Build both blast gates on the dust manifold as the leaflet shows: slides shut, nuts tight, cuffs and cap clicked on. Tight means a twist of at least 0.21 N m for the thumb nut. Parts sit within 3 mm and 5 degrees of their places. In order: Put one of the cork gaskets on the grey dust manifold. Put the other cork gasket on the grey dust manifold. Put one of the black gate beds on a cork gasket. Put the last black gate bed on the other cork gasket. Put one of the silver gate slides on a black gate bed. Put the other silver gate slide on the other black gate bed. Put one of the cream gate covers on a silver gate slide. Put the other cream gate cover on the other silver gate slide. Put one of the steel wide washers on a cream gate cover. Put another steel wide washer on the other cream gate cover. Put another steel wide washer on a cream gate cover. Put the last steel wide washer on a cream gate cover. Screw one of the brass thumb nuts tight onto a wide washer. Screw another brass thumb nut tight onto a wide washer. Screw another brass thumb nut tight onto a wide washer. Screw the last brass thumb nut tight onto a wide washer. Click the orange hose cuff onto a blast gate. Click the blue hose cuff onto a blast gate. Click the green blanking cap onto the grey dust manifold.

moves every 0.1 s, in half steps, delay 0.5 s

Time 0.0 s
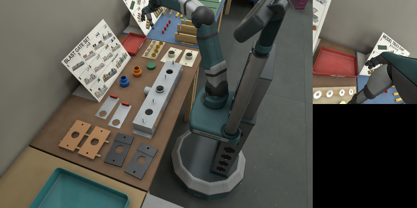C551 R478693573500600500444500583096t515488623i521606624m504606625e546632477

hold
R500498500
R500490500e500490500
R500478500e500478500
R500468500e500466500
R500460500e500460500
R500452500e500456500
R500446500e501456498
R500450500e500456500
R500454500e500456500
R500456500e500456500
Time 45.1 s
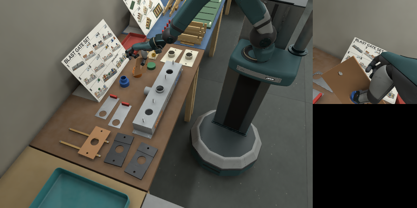C551 R462689473458588477413469539022t517521607i517573608m506544575e565584473

B508500501
B506500501
B504500500
B503500500
hold
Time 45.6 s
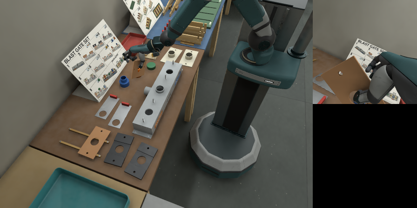C551 R459689468458588477413469539022t517521607i517573608m506544575e563584469

B501500500
B502500500
B504500500
B505500501
B507500501
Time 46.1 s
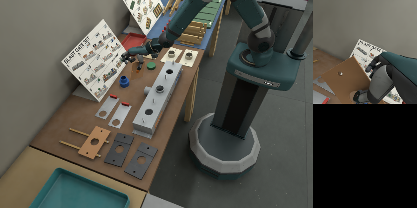C551 R458689465458588477413469539022t517521607i517573608m506544575e561584466

B508500501
B509500500
B510500500
B510500501
B510500501
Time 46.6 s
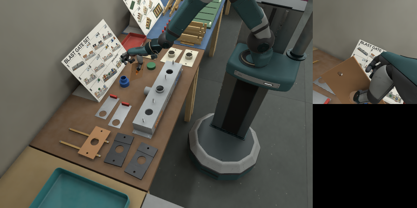C551 R457689464459588477413469539022t517521607i517573608m506544575e560584464

B510500501
B510500500
B510500501
B509500501
B508500501
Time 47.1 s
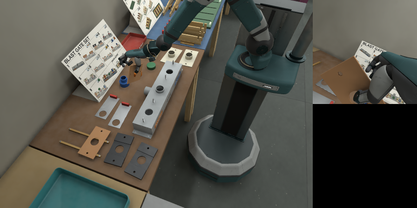C551 R455689459459588477413469539022t517521607i517573608m506544575e558584460

B506500500
B504500500
B503500500
hold
hold
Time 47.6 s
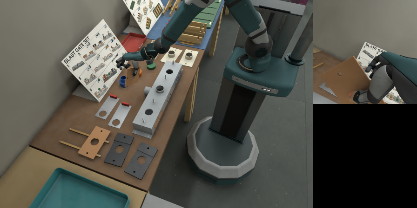C551 R452689454459588477413469538022t517521607i517573608m506544575e555584455

B502500500
B504500500
B506500500
B507500501
B508500501
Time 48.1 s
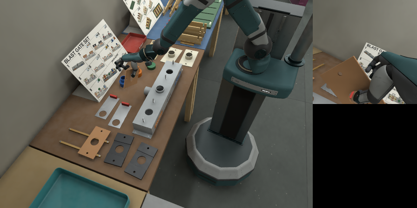C551 R451689453459588477413469538022t517521607i517573608m506544575e554584454

B509500501
B510500501
B510500501
B510500500
B510500500
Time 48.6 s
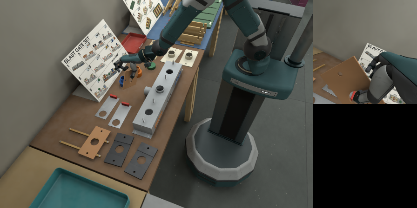C551 R450689450459588477413469538022t517521607i517573608m506544575e553584451

B510500501
B510500501
B509500501
B507500500
B506500500
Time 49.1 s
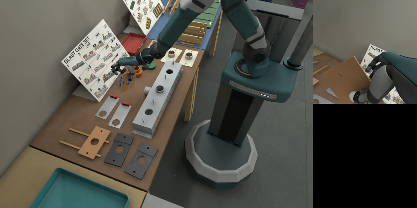C551 R448689446459588477413469538022t517521607i517573608m506544575e551584448

B505500500
hold
hold
B501500500
B503500500
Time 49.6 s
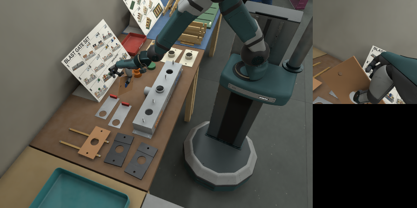C551 R445689441459588477413469538022t517521607i517573608m506544575e548584443

B504500501
B505500501
B507500501
B508500500
B509500500
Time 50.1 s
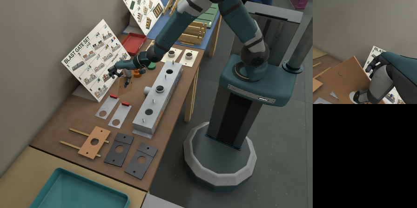C551 R445689440459588477413469538022t517521607i517573608m506544575e548584442

B510500501
B511500501
B511500501
B510500501
B510500501
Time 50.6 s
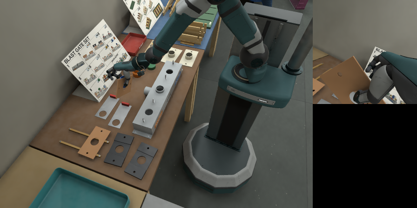C551 R443689437459588477413469538022t517521607i517573608m506544575e546584438

B509500500
B508500500
B507500500
B506500501
B505500501
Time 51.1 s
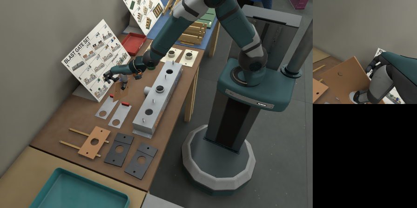C551 R440689431459588476413469537022t517521607i517573608m506544575e543584433

hold
hold
B501500500
B503500500
B504500500
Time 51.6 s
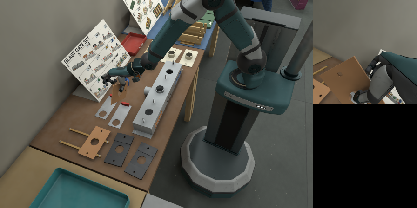C551 R438689428459588476412469537022t517521607i517573608m506544575e541584430

B506500500
B507500500
B508500500
B509500501
B510500501
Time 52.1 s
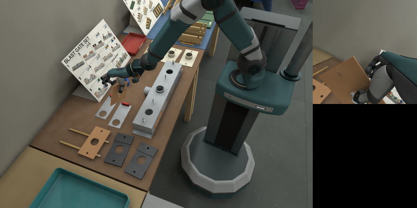C551 R438689426459588476412469537022t517521607i517573608m506544575e541584429

B510500501
B511500501
B511500501
B510500501
B509500500
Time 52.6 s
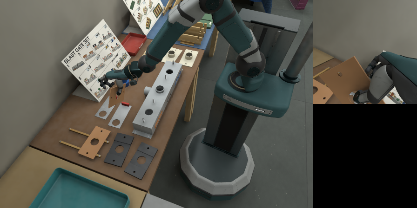C551 R436689423459588476412469537022t517521607i517573608m506544575e539584425

B508500500
B507500500
B506500501
B504500501
B502500500
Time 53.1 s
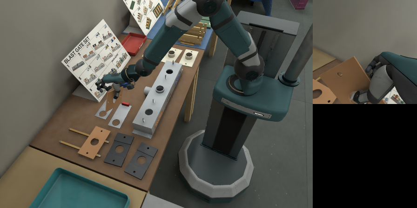C551 R433689417459588476412469537022t517521607i517573608m506544575e536584420

hold
B501500500
B502500500
B504500500
B505500500
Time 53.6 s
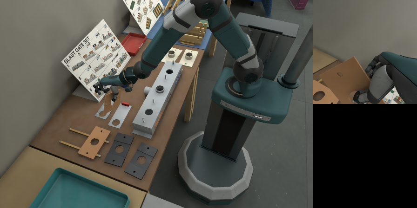C551 R432689414459588476412469537022t517521607i517573608m506544575e535584418

B506500501
B507500501
B508500501
B509500500
B511500501
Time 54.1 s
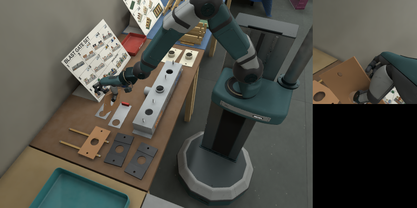C551 R431689414459588476412469537022t517521607i517573608m506544575e534584417

B512500501
B513500501
Rt500500499 B513500501
B514500501
B515500501
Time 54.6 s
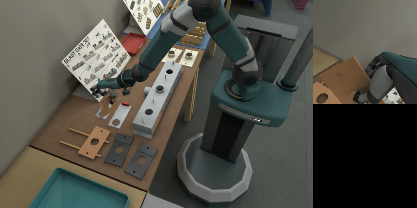C551 R429689410459588476412469537022t517521607i517573608m506544575e533584414

B516500501
B516500501
B517500501
B518500501
Rt499500501 B518500501
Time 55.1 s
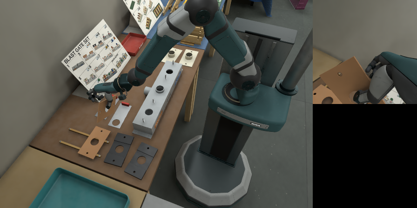C551 R426689403459588476412469536022t517521606i517573608m506544575e529584406

B517500502
B518500502
B518500501
B518500501
Rt501500500 B518500501
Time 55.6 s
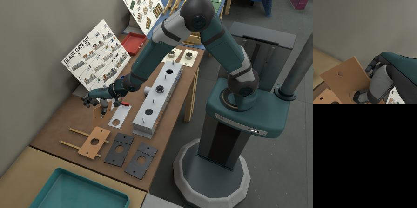C551 R422689394459588476412469536022t517521606i517573608m506544575e524584398

B518500501
B517500501
B517500501
B516500502
B516500501
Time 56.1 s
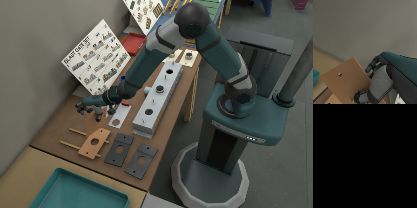C551 R417689385459588475412469535022t516521607i517573608m506544575e520584389

B515500501
B514500501
B513500501
B513500501
B512500501
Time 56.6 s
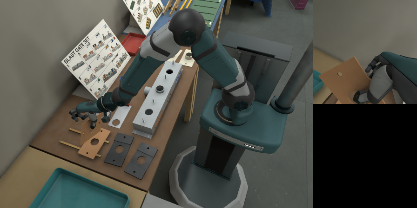C551 R413689377460588475412469535022t517521607i517573608m506544575e516584381

B510500501
B509500501
B508500500
B507500500
B506500500
